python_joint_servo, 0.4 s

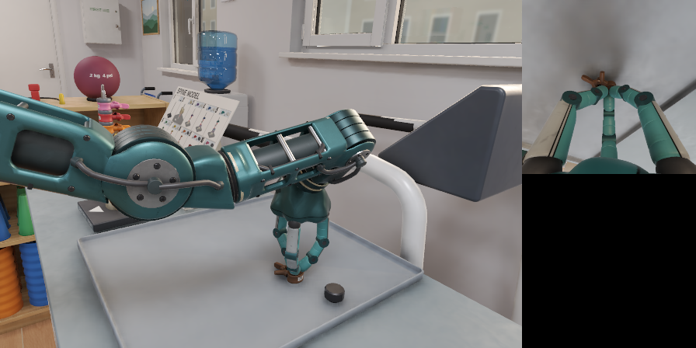R joints 11 61 41 41 -110 85, 640 -40 896, 0 0 -100, 10 -100 0, 3, tips 0 -11 153, 8 5 153, -8 5 153. Torso joints 606. Base. Camera 272 -439 1231, 55 77 -31, 82 -57 4
arm.servo_j([0.191, 1.063, 0.722, 0.710, -1.923, 1.488])
arm.gripper.move(0.003)
arm.move_thumb(0.000, -0.011, 0.153)
arm.move_index(0.008, 0.005, 0.153)
arm.move_middle(-0.008, 0.005, 0.153)
torso.move(0.606)
base.move(0.000, 0.000, 0.000)

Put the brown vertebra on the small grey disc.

arm.servo_j([0.186, 0.969, 0.919, 0.723, -1.844, 1.742])
arm.gripper.move(0.005)
arm.move_index(0.009, 0.006, 0.153)
